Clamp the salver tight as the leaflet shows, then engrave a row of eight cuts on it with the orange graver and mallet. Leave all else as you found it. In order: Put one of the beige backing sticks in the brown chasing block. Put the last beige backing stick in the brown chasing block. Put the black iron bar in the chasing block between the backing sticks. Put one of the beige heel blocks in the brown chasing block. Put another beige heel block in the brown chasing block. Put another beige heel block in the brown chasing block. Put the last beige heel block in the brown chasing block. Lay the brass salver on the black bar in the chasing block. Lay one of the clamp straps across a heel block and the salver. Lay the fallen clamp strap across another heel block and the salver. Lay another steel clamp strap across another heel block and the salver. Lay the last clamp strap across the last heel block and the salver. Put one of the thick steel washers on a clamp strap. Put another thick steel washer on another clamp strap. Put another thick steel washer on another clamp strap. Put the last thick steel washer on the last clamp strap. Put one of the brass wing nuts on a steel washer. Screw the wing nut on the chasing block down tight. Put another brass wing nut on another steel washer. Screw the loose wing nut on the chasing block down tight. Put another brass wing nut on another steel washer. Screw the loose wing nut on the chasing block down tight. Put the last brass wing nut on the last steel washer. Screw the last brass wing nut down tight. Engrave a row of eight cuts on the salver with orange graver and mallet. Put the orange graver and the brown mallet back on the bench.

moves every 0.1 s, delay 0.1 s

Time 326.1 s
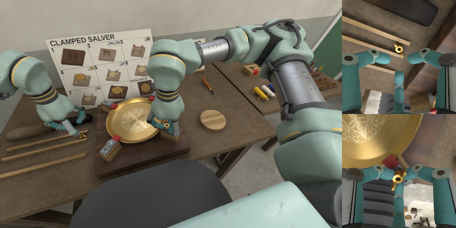C549 R494597317498600500599502486013t500483632i514506632m490506631e562537338 L408605323500600501535499594034t500525633i521488633m478488633e367550265 E483549

R503500498500515500500
Rm502498499
hold
hold
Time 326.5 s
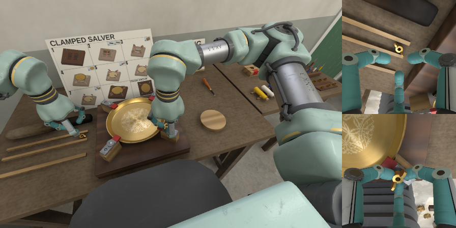C549 R494597317498600500596502473013t500483632i513506632m489505632e562538338 L408605323500600501535499594034t500525633i521488633m478488633e367550265 E483549

hold
R504499498t500503498i496498498m501499499
R504497498t500501500i499500500m501500500
R503495498t500499500i501501500m499501500
R503493498t500498500i503502500m497502500
R502491499t500497499i504502500m496502500
